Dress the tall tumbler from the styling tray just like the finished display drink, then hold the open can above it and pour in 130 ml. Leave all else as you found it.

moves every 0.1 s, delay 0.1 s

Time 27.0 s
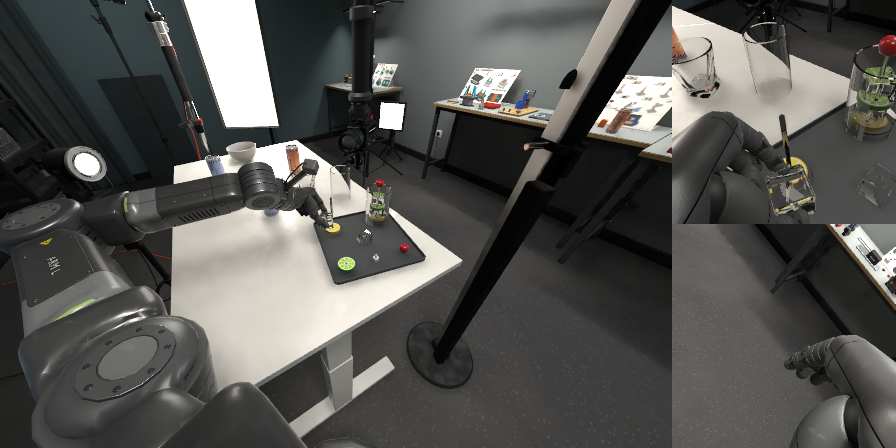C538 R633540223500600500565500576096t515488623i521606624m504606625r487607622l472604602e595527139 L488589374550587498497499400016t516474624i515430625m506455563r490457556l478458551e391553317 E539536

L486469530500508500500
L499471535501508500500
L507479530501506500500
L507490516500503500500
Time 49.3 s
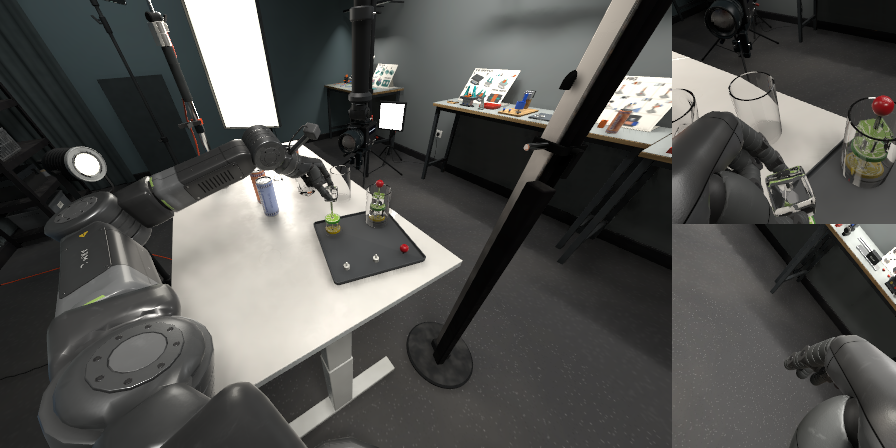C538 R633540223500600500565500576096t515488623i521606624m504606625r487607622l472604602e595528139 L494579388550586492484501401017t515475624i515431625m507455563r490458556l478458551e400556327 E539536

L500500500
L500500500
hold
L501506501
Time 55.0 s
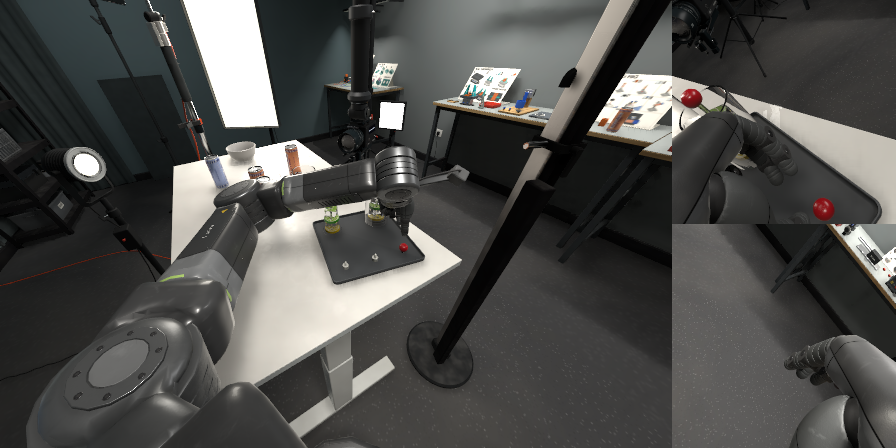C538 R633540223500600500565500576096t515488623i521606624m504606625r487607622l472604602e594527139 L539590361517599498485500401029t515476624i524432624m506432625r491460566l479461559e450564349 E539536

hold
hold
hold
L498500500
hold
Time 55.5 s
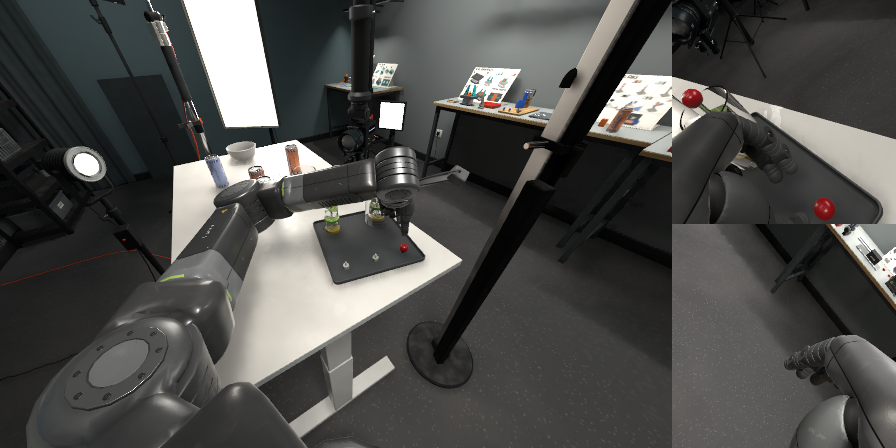C538 R633540223500600500565500576096t515488623i521606624m504606625r487607622l472604602e594527139 L539590361517598498485500401033t515477624i524429626m506429625r490460566l479461560e451564349 E539536

hold
hold
L503518500499500500500
L506535499
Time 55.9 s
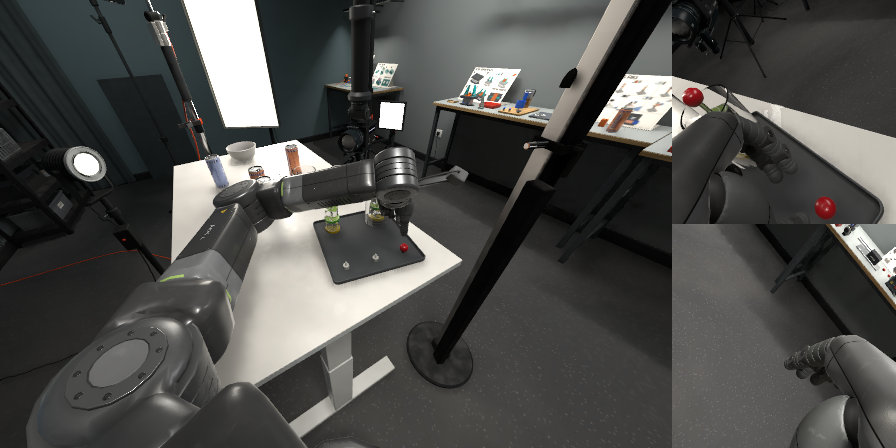C538 R633540223500600500565500576096t515488623i521606624m504606625r487607622l472604602e594527139 L539590361517598498485500401033t515477624i524429626m506429625r490460566l479461560e450564349 E539536

L506541499
L504530500
L502520500
L501512500
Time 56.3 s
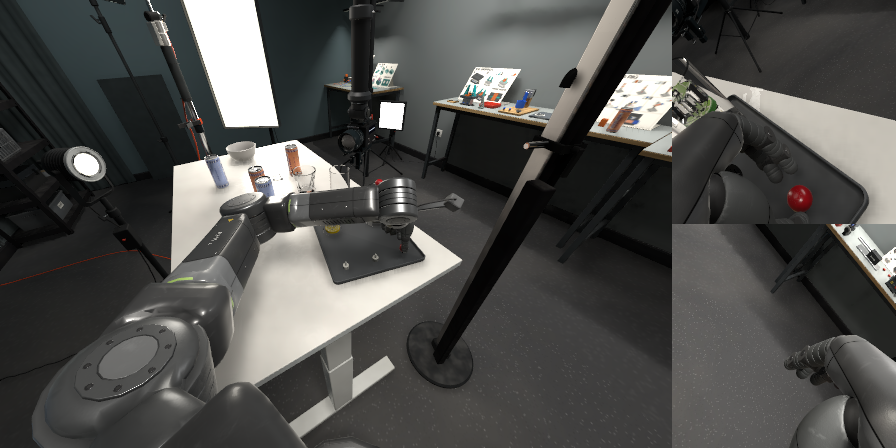C538 R633540223500600500565500576096t515488623i521606624m504606625r487607622l472604602e594527139 L541605360517598497484499401033t515477624i524429626m506429625r490460566l479461560e451570348 E539536

L500506500
hold
hold
Lt500498500i500503500m500502500
Lt500496500i500505500m500504500
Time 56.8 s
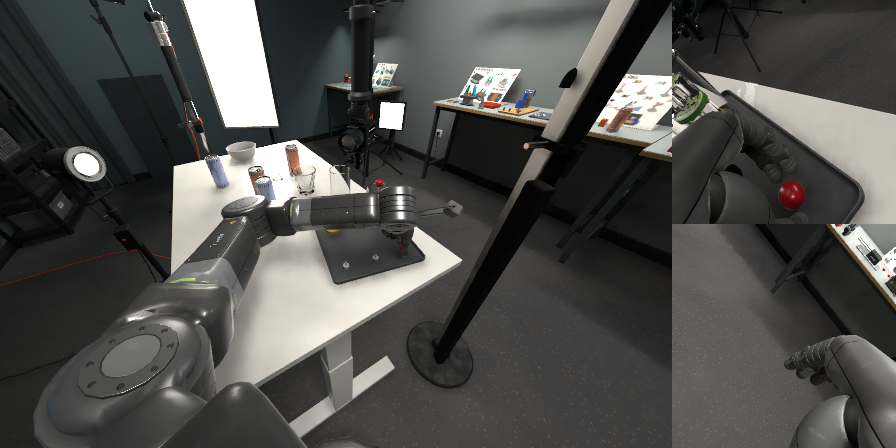C538 R633540223500600500565500576096t515488623i521606624m504606625r487607622l472604602e594527139 L541607360517598497484499401033t515477624i524429626m506429625r490460566l479461560e451572348 E539536

Li500505500
Lt500496500i500506500m500504500
Lt500497500i500506500m500504500
Lt500497501i500506500m500504501
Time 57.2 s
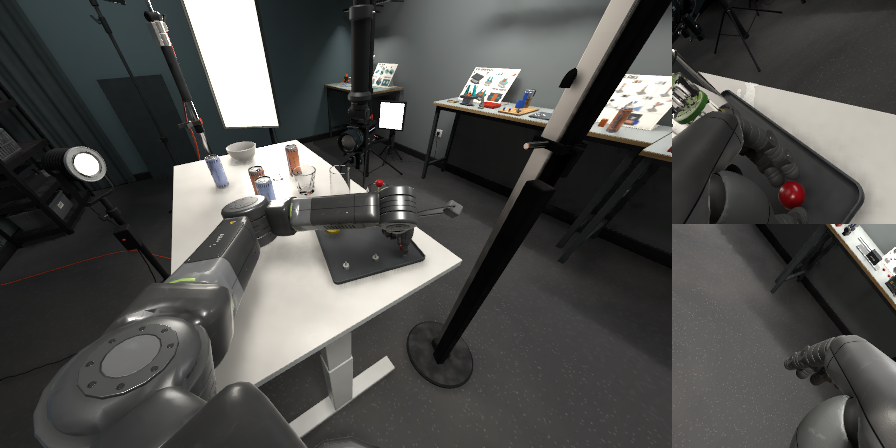C538 R633540223500600500565500576096t515488623i521606624m504606625r487607622l472604602e594527139 L541607360517598497484499401022t515472624i524436626m506434625r490460566l479461560e451572348 E539536

Lt499497500i500506499m500504500
Lt500501500i500501500m500505500
Lm500505500
Lt500498500i499502500m500500499
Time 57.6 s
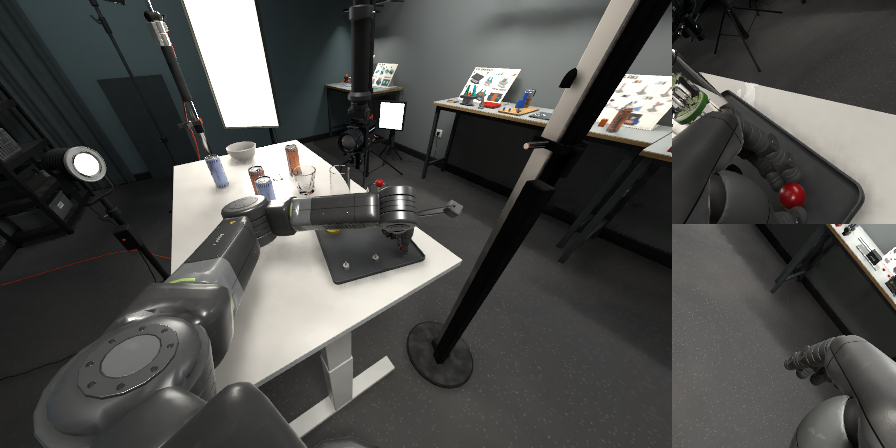C538 R633540223500600500565500576096t515488623i521606624m504606625r487607622l472604602e594527139 L541607360517598497485499401018t515472625i524439626m506439626r490460566l479461560e451572348 E539536

Lt500492499i499504499m500502499r500500499l500500499
Lt501488497i499506498m500503498r500500497l500500497
Lm500504498l501500497
Li499507498m500505498r500500497
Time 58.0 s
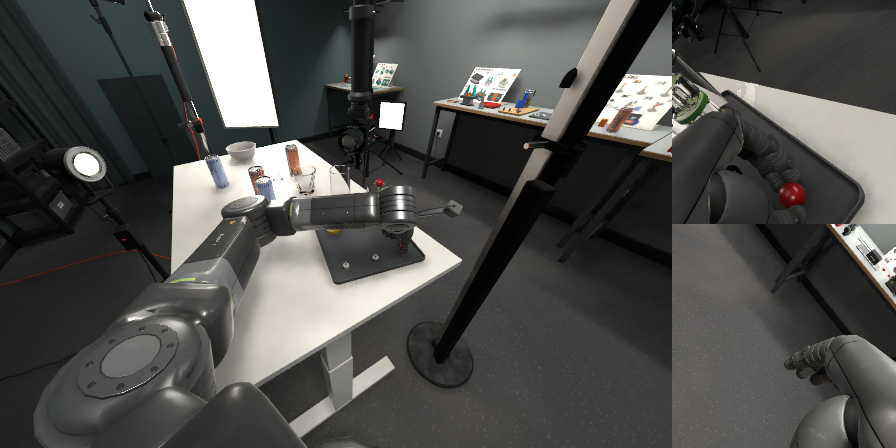C538 R633540223500600500565500576096t515488623i521606624m504606625r487607622l472604602e594527139 L541607360517598497485499401016t515470624i524440626m506439625r490460564l479461558e451572348 E539536

Lr500500497l501499498
Ll501500498
Lr500500497l500500498
Ll500500498
L499497500r500499497l500500498
L499493500
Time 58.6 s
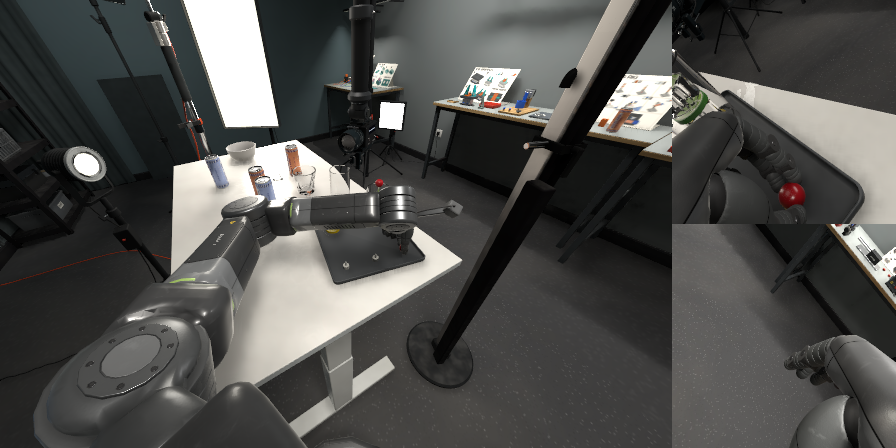C538 R633540223500600500565500576096t515488623i521606624m504606625r487607622l472604602e594527139 L541607360517598497485499401016t515470624i524440626m506439625r490460560l479460554e451572348 E539536

L498485501r500499498l500499498e499489502
L495475502e499485502
L485468507500499500500
L471468514500498500500r499499499l500499499
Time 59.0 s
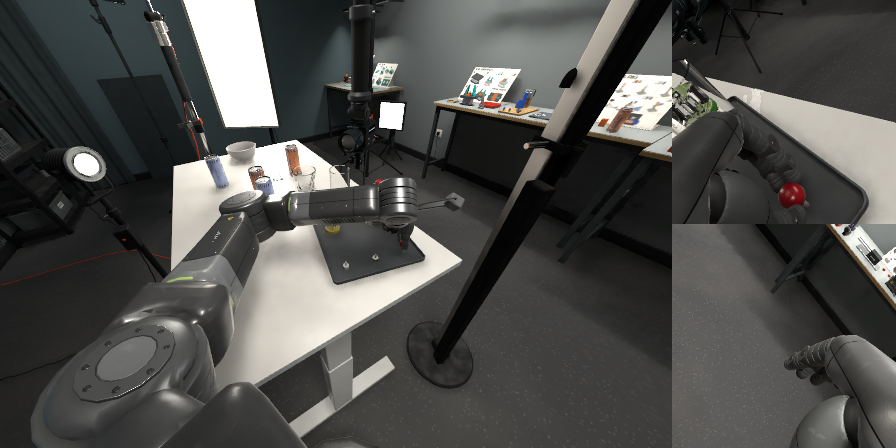C538 R633540223500600500565500576096t515488623i521606624m504606625r487607622l472604602e594527139 L541602360517598497485500401016t515470624i524441626m506439625r490459557l479459552e451568348 E539536

L459469520500497500500
L455470521500497500500
L455469521500497500500r500498499
L456469521500497500500
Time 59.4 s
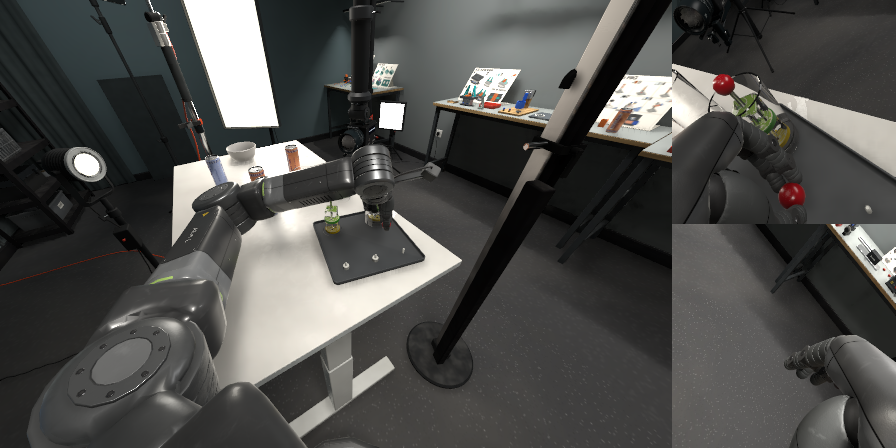C538 R633540223500600500565500576096t515488623i521606624m504606625r487607622l472604602e594527139 L527589367517598498488500401016t515470624i524441626m506439625r490458556l478458551e439563347 E539536

L456469520500497501500
L456469521500497501500e469485489
L456473521500497500500
L455478521500497500500
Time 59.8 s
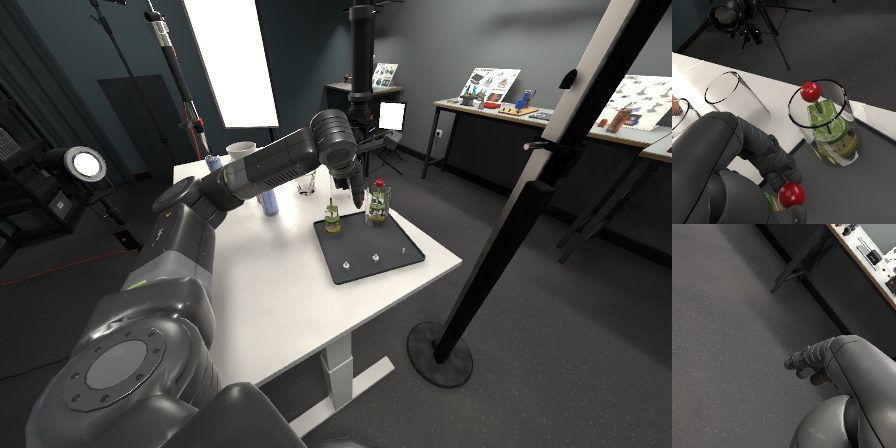C538 R633540223500600500565500576096t515488623i521606624m504606625r487607622l472604602e594527139 L510577376517599499492500400016t515470624i524441626m506439625r490457556l478458551e426558343 E539536

L455490521500497500500
L456507522500497500500
L464514518
L481509509t502490498m500504499
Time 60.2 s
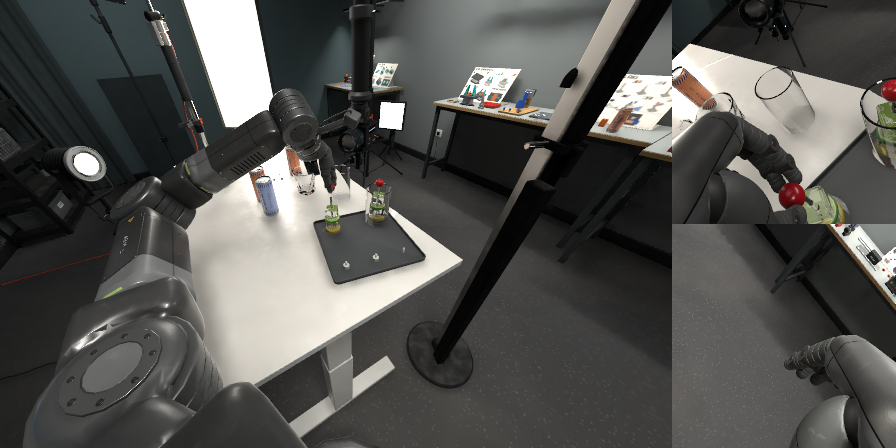C538 R633540223500600500565500576096t515488623i521606624m504606625r487607622l472604602e594527139 L492572385517598499496500400016t515470624i524441626m506439625r490457556l478458551e413556337 E539536

L496502502t503489498
hold
hold
hold
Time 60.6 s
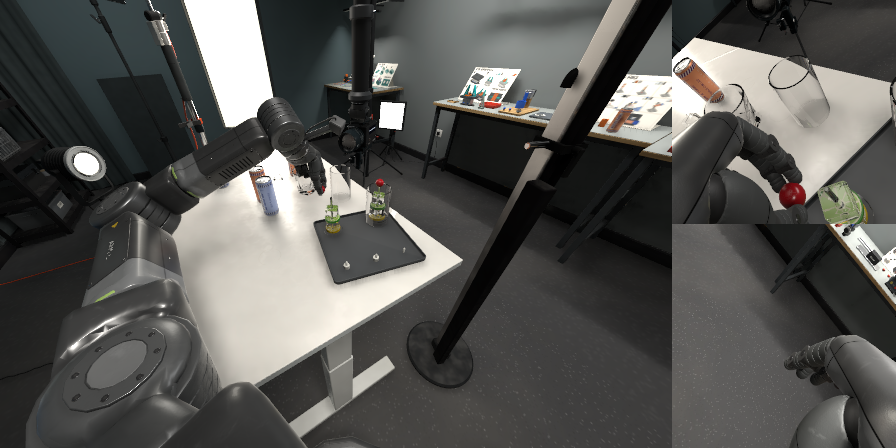C538 R633540223500600500565500576096t515488623i521606624m504606625r487607622l472604602e594527139 L487575387517598499497500400016t516470625i524440626m507439625r490457556l478458551e409556334 E539536

hold
L509502501
L517504501
L519505501
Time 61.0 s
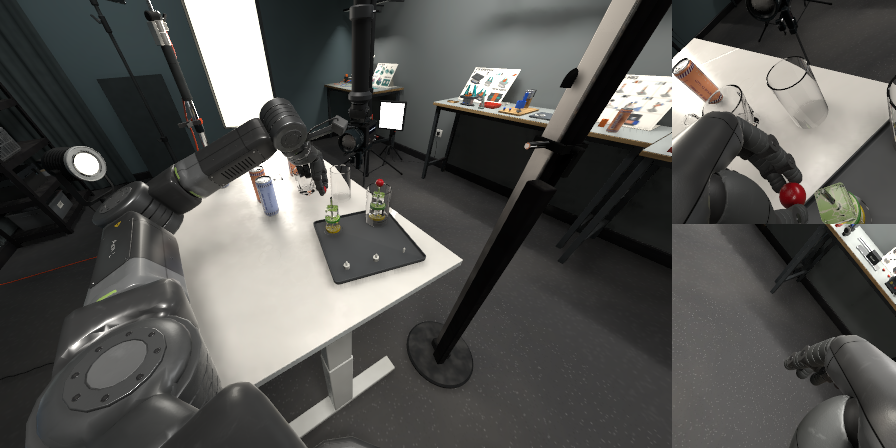C538 R633540223500600500565500576096t515488623i521606624m504606625r487607622l472604602e595527139 L489575387518598499497500400016t516470625i524440626m507439625r490457556l478458551e410556335 E539536

L513503501
L507504501
L502506501
L500508500
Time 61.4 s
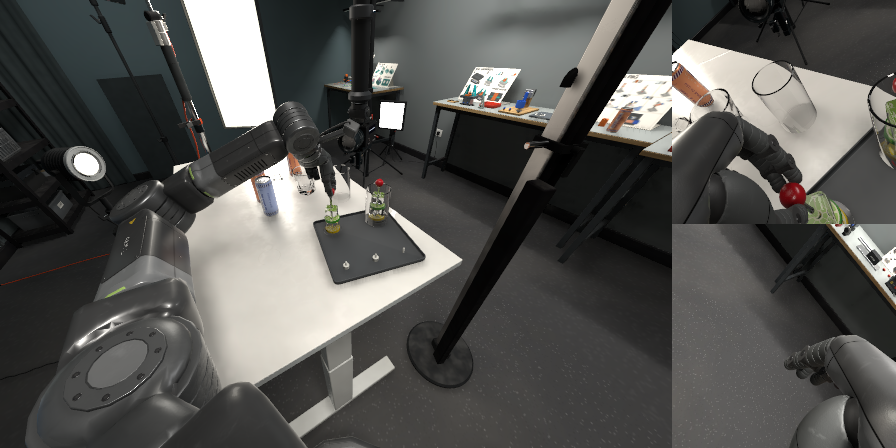C538 R633540223500600500565500576096t515488623i521606624m504606625r487607622l472604602e594527139 L493577388517599499497500400016t516470625i524440626m507439625r490457556l478458551e414557338 E539536

L499508500
hold
hold
hold
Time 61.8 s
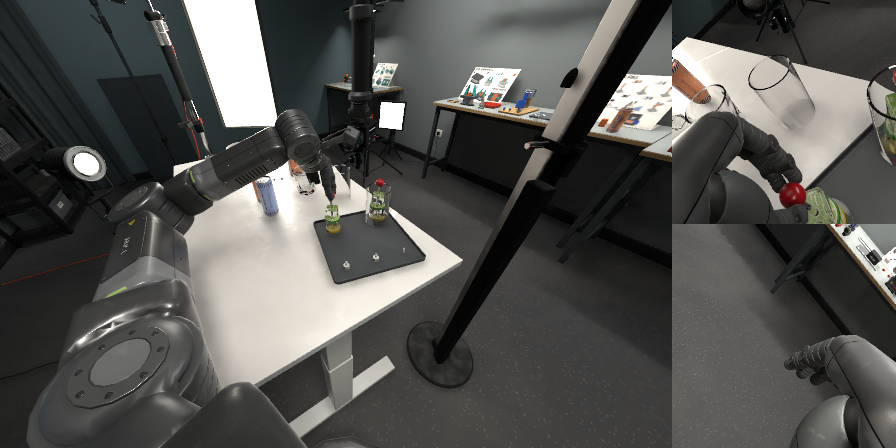C538 R633540223500600500565500576096t515488623i521606624m504606625r487607622l472604602e594527139 L493580388517598499497500400016t516470625i524440626m507439625r490457556l478458551e413558337 E539536

L500500500t501486496i498509497m499505498r500500501
L500502500t502478492i498512495m499508496r500501501l500500501
L500504500t503473490i497515494m499511495
L500507500
L500509501t504471488i497517493m499513494r500499499
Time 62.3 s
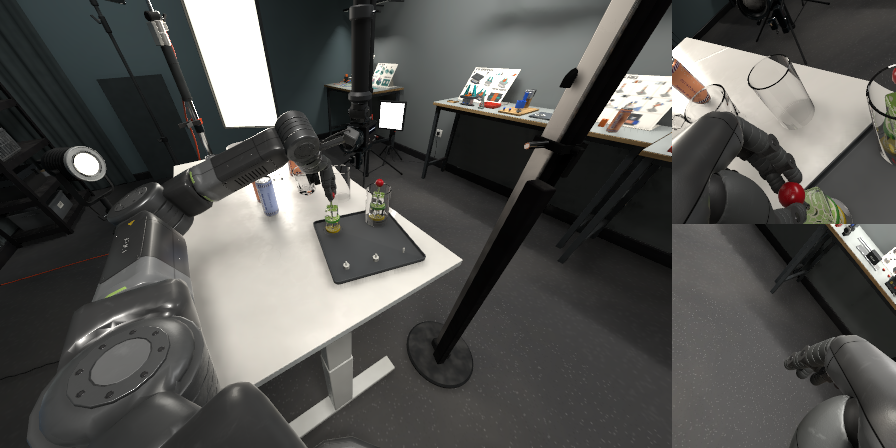C538 R633540223500600500565500576096t515488623i521606624m504606625r487607622l472604602e594527139 L493581388518598500497500400014t515469624i524441626m506440625r490458557l478458552e413558337 E539536

L500512501t504468486i497519492m499514494l501500499
L500513501t504467486i496520492m500515494
L500514501
Lt504468486
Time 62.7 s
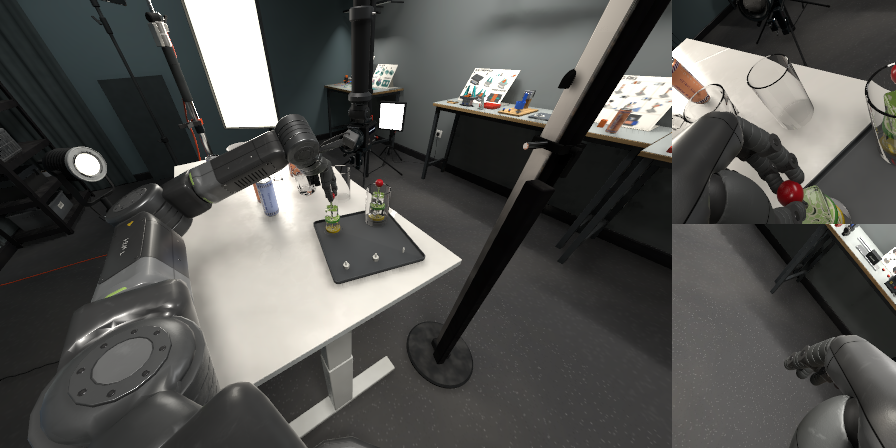C538 R633540223500600500565500576096t515488623i521606624m504606625r487607622l472604602e594527140 L493581388518598501497501400012t515468624i526441626m506439625r490457556l478458551e413558338 E539536

Li495518492m499516492
L500507502
L500502502
L500502502
L500502501
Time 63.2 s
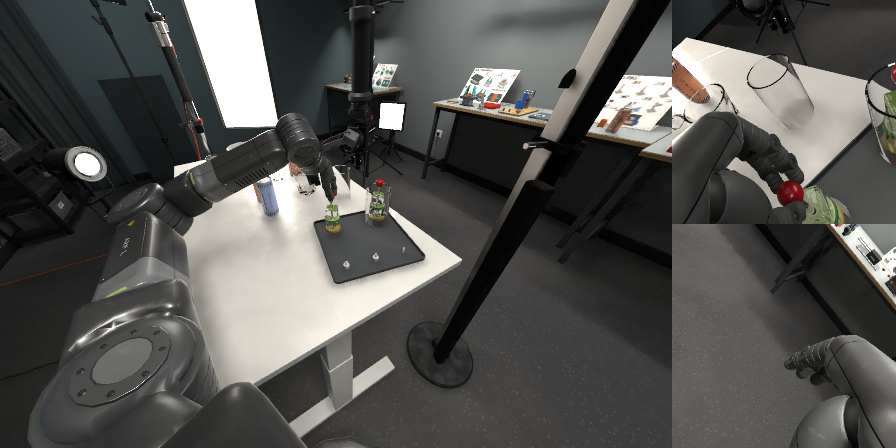C538 R633540223500600500565500576096t515488623i521606624m504606625r487607622l472604602e594527140 L493581388518598500497500400012t515468624i526442625m505440625r490457556l478458551e413558338 E539536

hold
hold
hold
L500501501t503473489i495514494m500513494
L500499501t502477491i496512495m501511495
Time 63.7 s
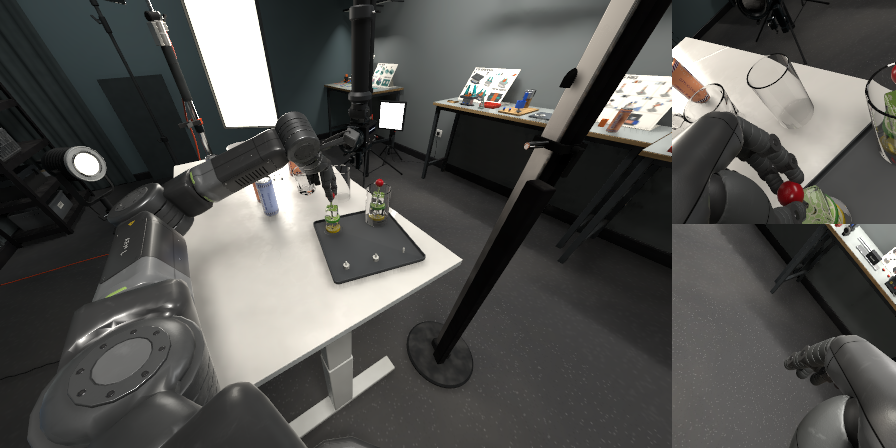C538 R633540223500600500565500576096t515488623i521606624m504606625r487607622l472604602e594527139 L493581388518598500497500400012t515468624i526442625m505440625r490457556l478458551e413558337 E539536

L500496501t502479493i497511496m501510496
L500492501t501484495i498510497m501508497
L500488500t501486496i497509497m500507497
L500487500t501486496i497509497
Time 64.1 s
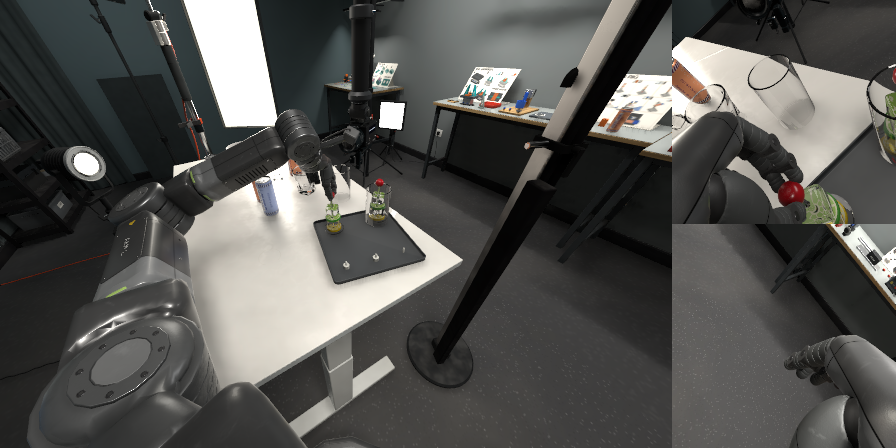C538 R633540223500600500565500576096t515488623i521606624m504606625r487607622l472604602e594527139 L493580388517598499497500400014t515468624i525440626m506439625r490457556l478458551e414558337 E539536

L500491500t501487496
Li498508497m500506497
Lt501485496i498509497m500507497
hold
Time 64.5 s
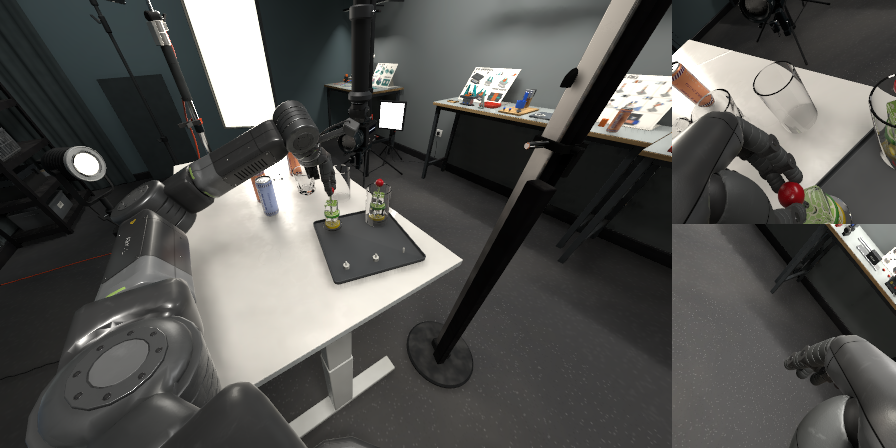C538 R633540223500600500565500576096t515488623i521606624m504606625r487607622l472604602e594527139 L493576388517598499497500400014t515469624i524440626m506439625r490457556l478458551e414557338 E539536

hold
Lt502486496
hold
L501498501
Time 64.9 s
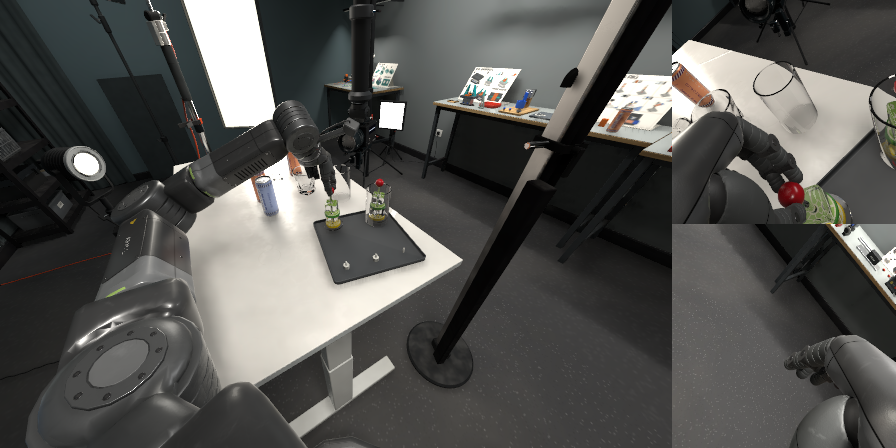C538 R633540223500600500565500576096t515488623i521606624m504606625r487607622l472604602e594527139 L493576388517598499497500400014t515469624i525440626m506439625r490457556l478458551e414557338 E539536

L503494505500499500500e505496503
L507490510500498500500
L511484516500497500500
L514480521500497500500
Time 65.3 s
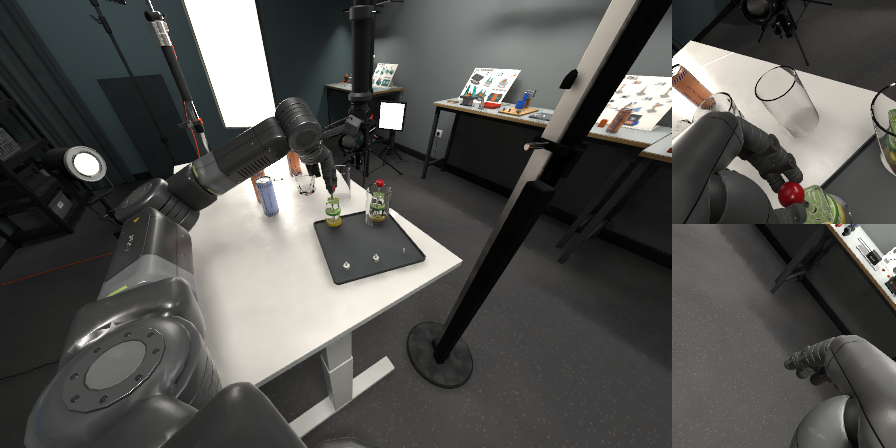C538 R633540223500600500565500576096t515488623i521606624m504606625r487607622l472604602e594527139 L495575390518598500498500400014t515469624i525440626m506439625r490457556l478458551e417557339 E539536

L518473527500496500500
L521469532500495500500
L523467535501494500500
L522467535501494500500
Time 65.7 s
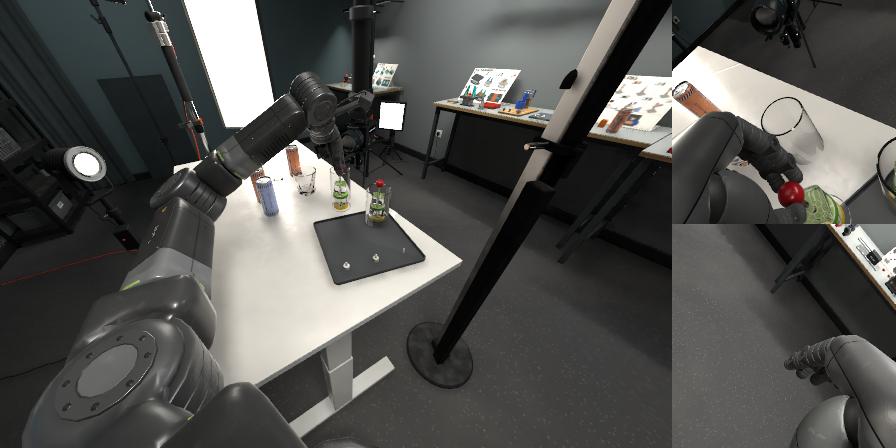C538 R633540223500600500565500576096t515488623i521606624m504606625r487607622l472604602e594528139 L502565400518598500503499400014t515469624i525440626m506439625r490457556l478458551e431554345 E539536

L520468534501494500500i498508498
L518469534501495500500e545474504
L512474534501495500500e540473500
L504479534501494500500
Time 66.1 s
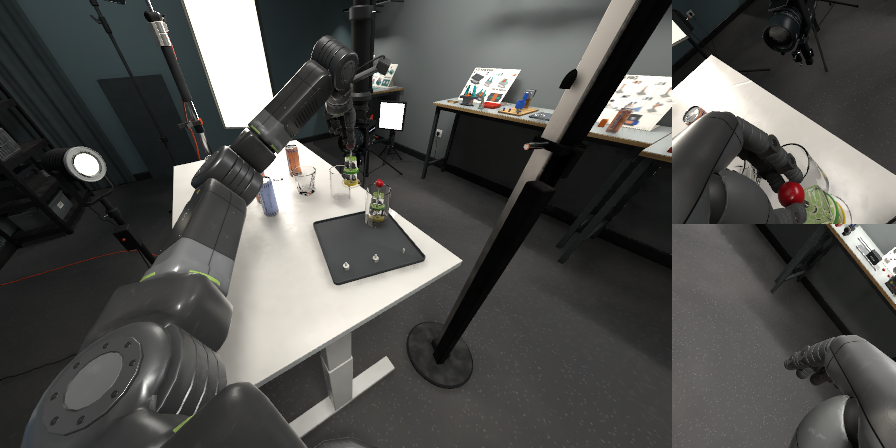C538 R633540223500600500565500576096t515488623i521606624m504606625r487607622l472604602e594527139 L510553414518598501511499401014t515469624i525440626m506439625r490457556l478458551e450546348 E539536

L493487533501494500500
L485494531501494500500
L479499528501495500500
L478502524502496500500
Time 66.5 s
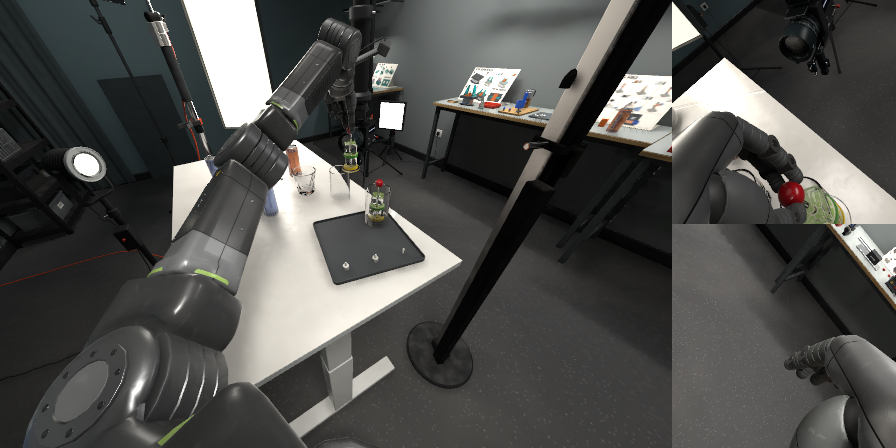C538 R633540223500600500565500576096t515488623i521606624m504606625r487607622l472604602e594527139 L509547427517598502519499402014t515469624i525440626m506439625r490457556l478458551e463537347 E539536

L480504518502497500500
L485503512501498500500
L491501506
hold
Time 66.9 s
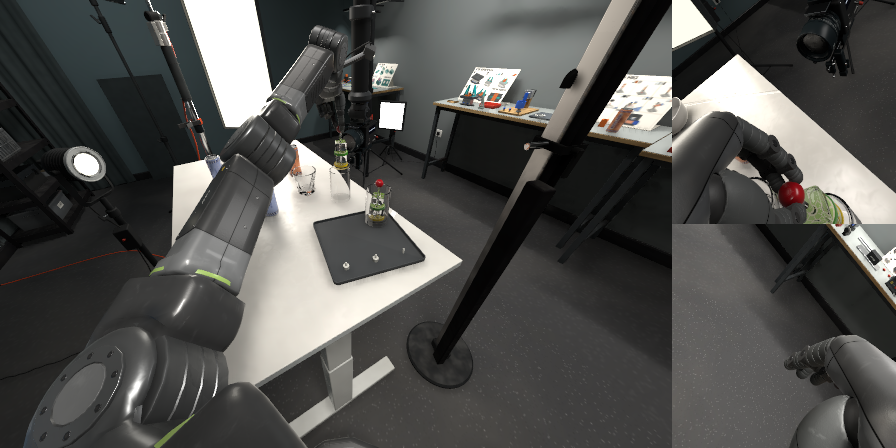C538 R633540223500600500565500576096t515488623i521606624m504606625r487607622l472604602e594527139 L502549435517598503523499403014t515469624i525440626m506439625r490457556l478458551e466534346 E539536

hold
hold
hold
hold
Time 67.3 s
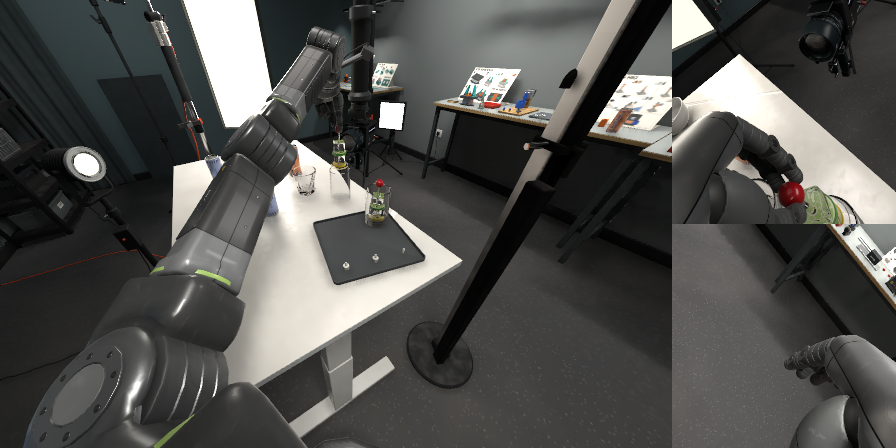C538 R633540223500600500565500576096t515488623i521606624m504606625r487607622l472604602e594527139 L502549436517598504523500403014t515469624i525440626m506439625r490457556l478458551e466534346 E539536

L498498499
hold
hold
hold
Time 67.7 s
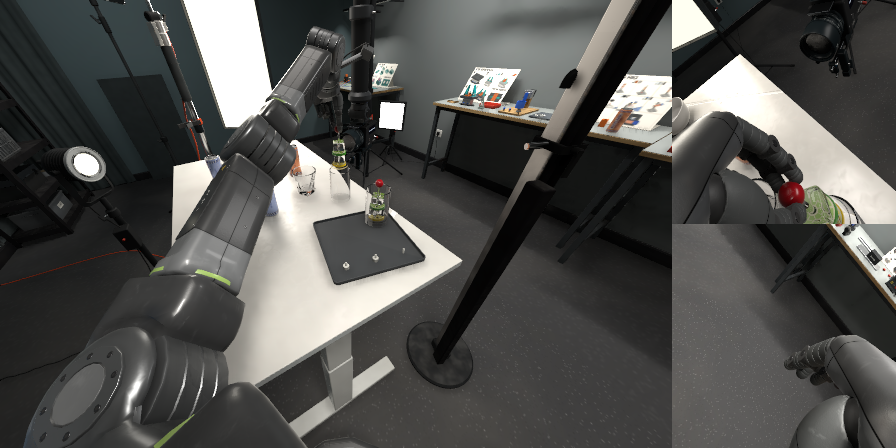C538 R633540223500600500565500576096t515488623i521606624m504606625r487607622l472604602e594527139 L501549436517598504523500403014t515469624i525440626m506439625r490457556l478458551e466534346 E539536

hold
hold
hold
hold
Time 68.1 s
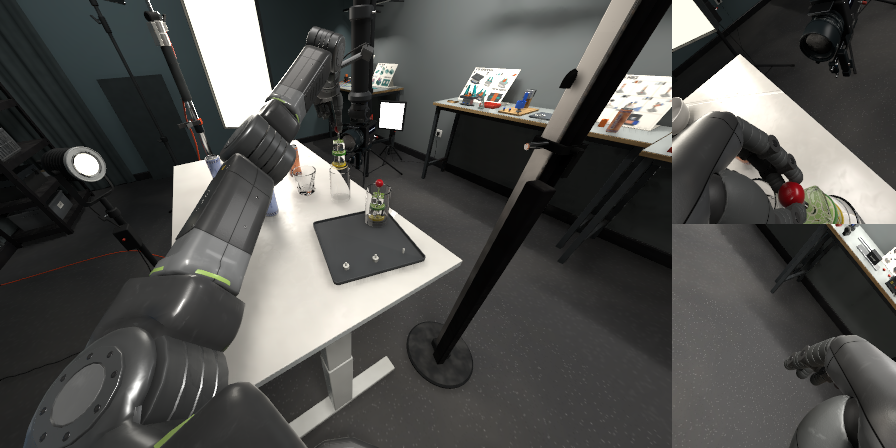C538 R633540223500600500565500576096t515488623i521606624m504606625r487607622l472604602e594527139 L501549436517598504523500403014t515469624i525440626m506439625r490457556l478458551e466534346 E539536

L500502498
L501505497
L500507497
L499508498
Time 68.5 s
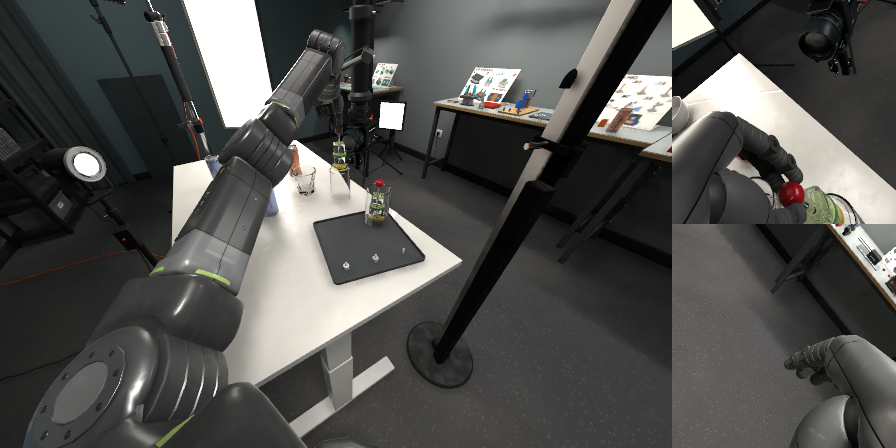C538 R633540223500600500565500576096t515488623i521606624m504606625r487607622l472604602e594527139 L502551435517598504523500403014t515469624i525440626m506439625r490457556l478458551e464536346 E539536

L499510499
L499510500
L499506500
L499502499
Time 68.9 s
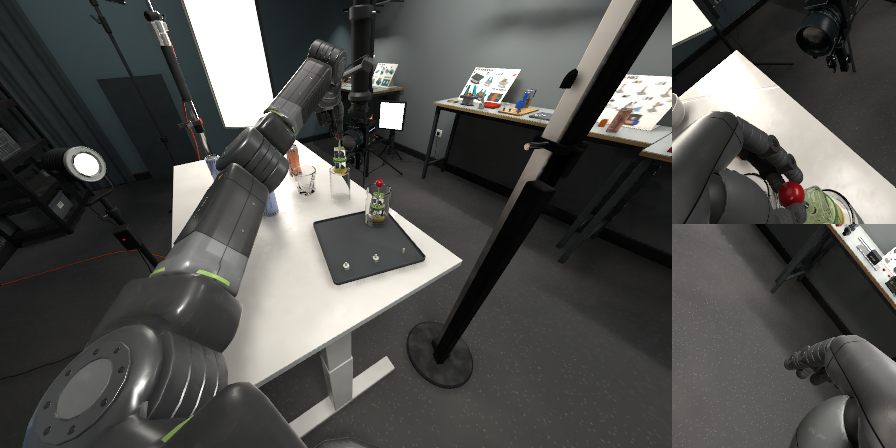C538 R633540223500600500565500576096t515488623i521606624m504606625r487607622l472604602e594527139 L502555435517598504523500403014t515469624i525440626m506439625r490457556l478458551e462540347 E539536

hold
hold
hold
hold
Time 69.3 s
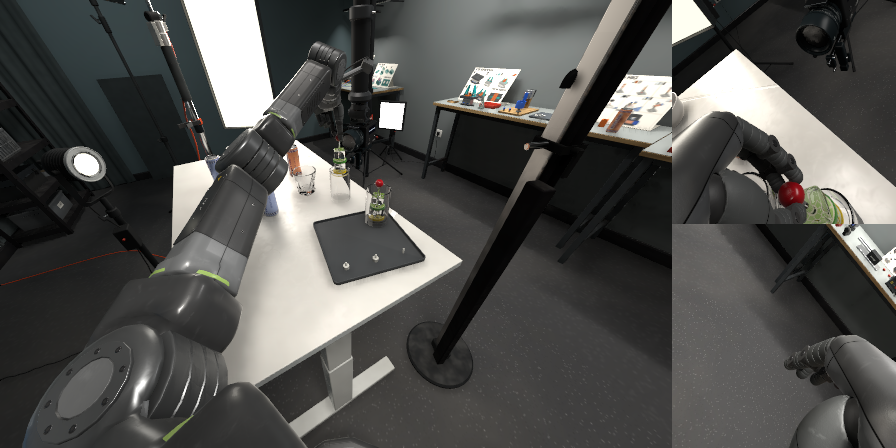C538 R633540223500600500565500576096t515488623i521606624m504606625r487607622l472604602e594527139 L502555435517598504523500403014t515469624i525440626m506439625r490457556l478458551e461540348 E539536

L499512500
L499526500
L498534500
L498534500e485518503
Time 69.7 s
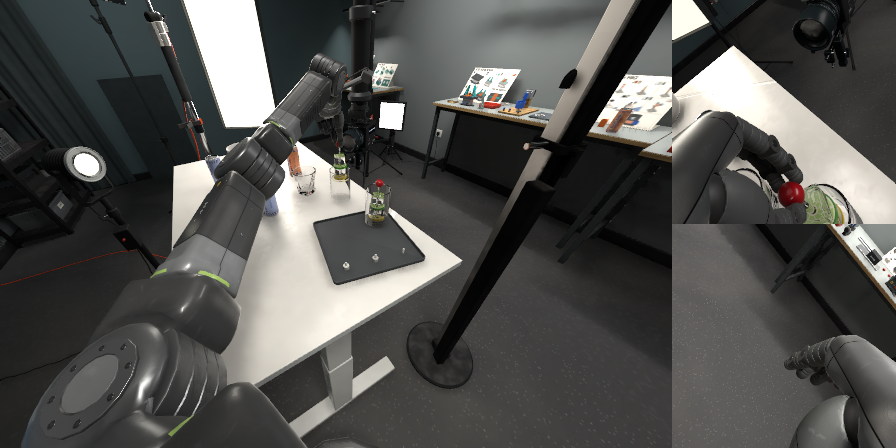C538 R633540223500600500565500576096t515488623i521606624m504606625r487607622l472604602e594527139 L502562435517598504523500403014t515469624i525440626m506439625r490457556l478458551e459544348 E539536

L499533500t503486496m500506498
L499532500
L499523499
L500513499
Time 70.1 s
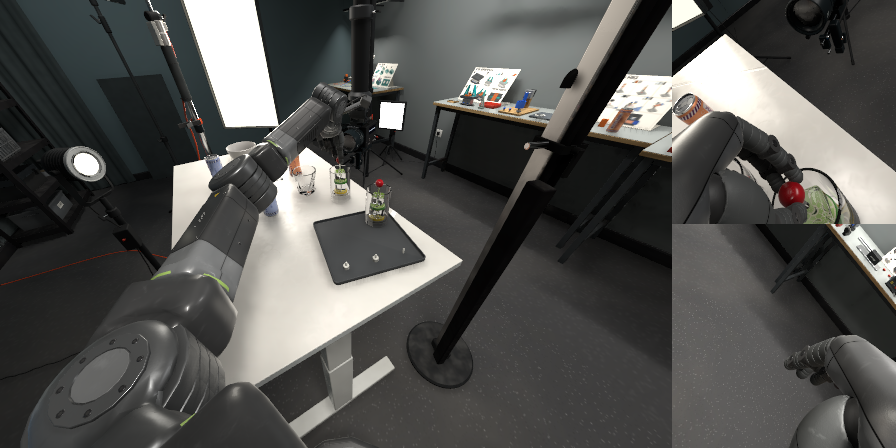C538 R633540223500600500565500576096t515488623i521606624m504606625r487607622l472604602e594527139 L501576435517598504523500403014t516469625i525440626m506439626r490457556l478458551e453552349 E539536

hold
hold
L499498499
hold
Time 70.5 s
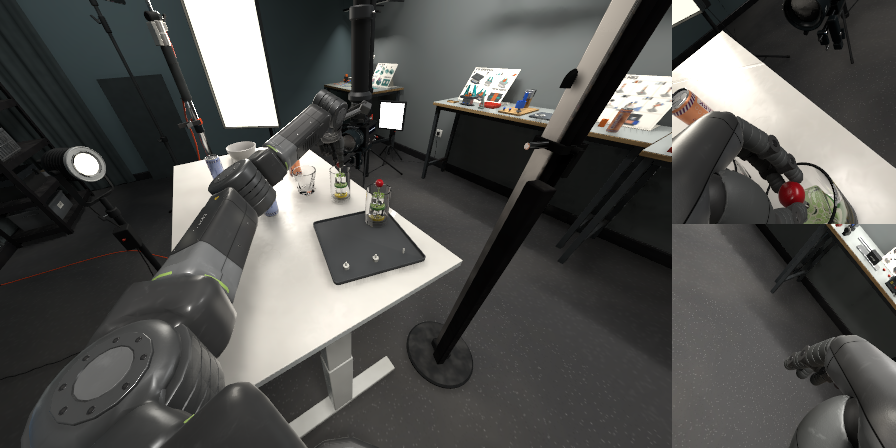C538 R633540223500600500565500576096t515488623i521606624m504606625r487607622l472604602e594527139 L501578435517598504523500403014t516469625i525440626m506439626r490457556l478458551e452554349 E539536

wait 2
Lt501491497i499505498m500504498
L500499499t500498500i500501500m500501500
Lt500501500i500499500m500499500
Lt500501500i499499500m500499500
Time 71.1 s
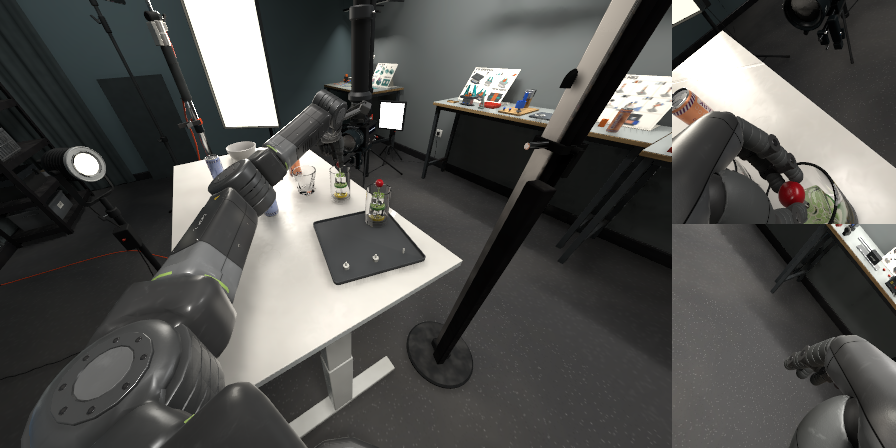C538 R633540223500600500565500576096t515488623i521606624m504606625r487607622l472604602e594527139 L501578435517598504523500403015t516469624i525440626m506439626r490457556l478458551e452554349 E539536

Lt500502500i499498500m500498500
L499499500t500502500i500498500m500497500
Lt500506500i500491499m500493500r500501502l500501501
Lt500504500i499492499m500495500r500504504l500502505
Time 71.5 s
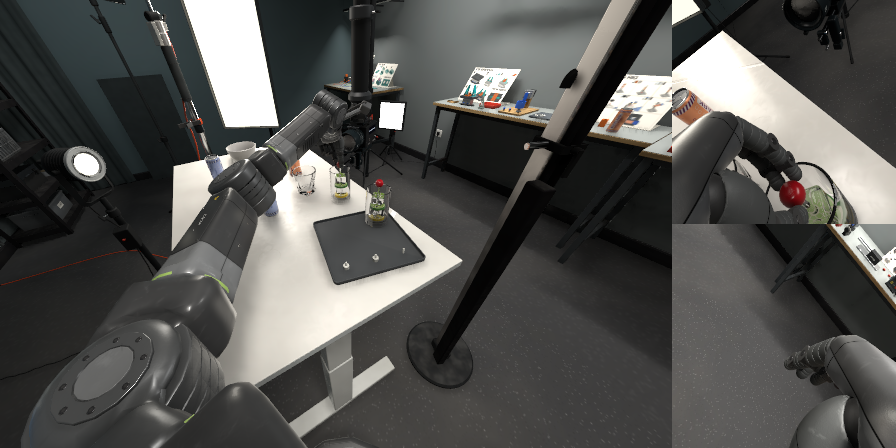C538 R633540223500600500565500576096t515488623i521606624m504606625r487607622l472604602e594527139 L501578435517598504523500403020t516472625i525437627m506436626r490457556l478458551e452554349 E539536

Li499495499r500501505l500501504
Li499500500r500501503l500501503
Lr500499504l501501504
Li500501500l501501504
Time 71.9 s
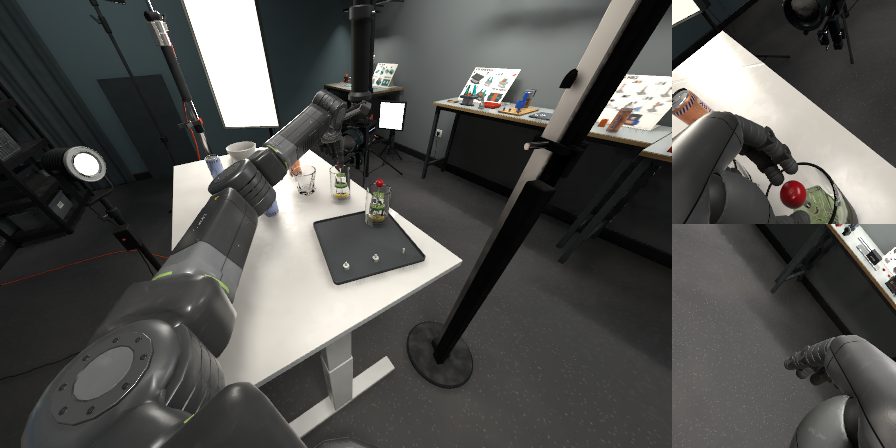C538 R633540223500600500565500576096t515488623i521606624m504606625r487607622l472604602e594527139 L501578435517598504523500403030t515476625i524430626m506431626r490459561l478460555e452554349 E539536

Lr500499503
Lr500500502
Ll500500501
hold
L496488499500499499500t500505500i500494500m500494500r500501501
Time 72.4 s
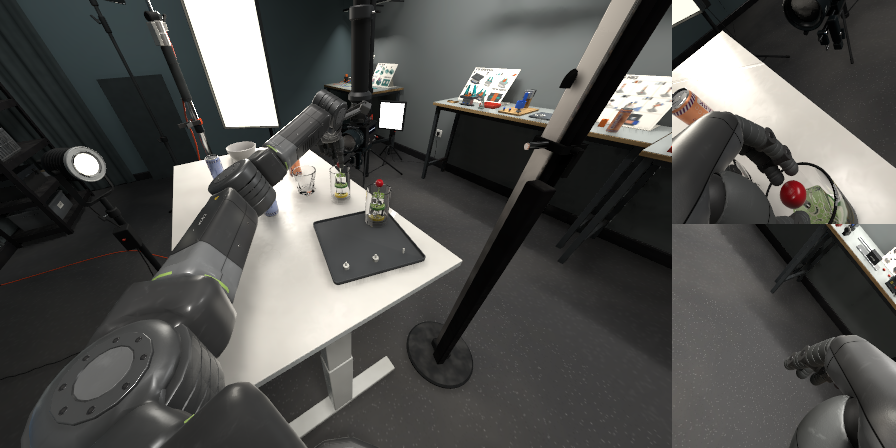C538 R633540223500600500565500576096t515488623i521606624m504606625r487607622l472604602e594527139 L501578435517598504523500403030t515476625i524431626m506431626r490459565l479461559e452554349 E539536

L491474498501499498500t500511500i500489500m500488500
L476471495502498494500t500516500i500485500m500484500
L458481491504498490500t500513500i500487500m500487500
L444491489505497487500m500493499
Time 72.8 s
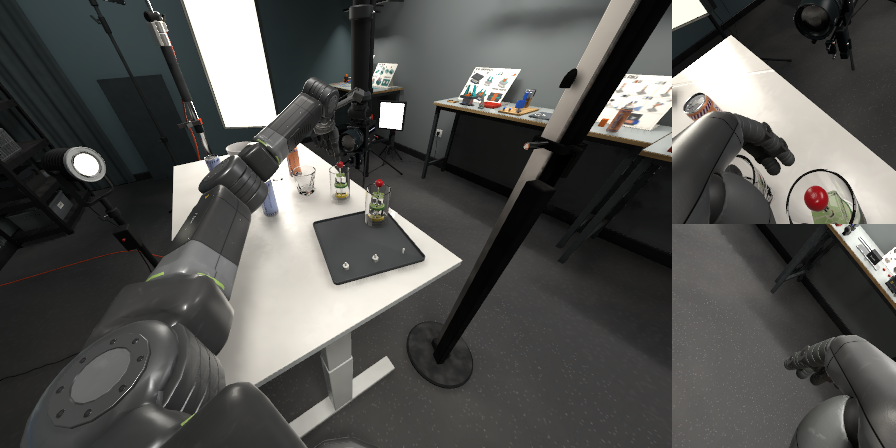C538 R633540223500600500565500576096t515488623i521606624m504606625r487607622l472604602e594527139 L495570434522597506525500403056t515488625i524418626m506417626r490460566l479461559e448552349 E539536

L441493488505497486500
L442493488504496486500
L443493488504497486500
L445493488505497486500
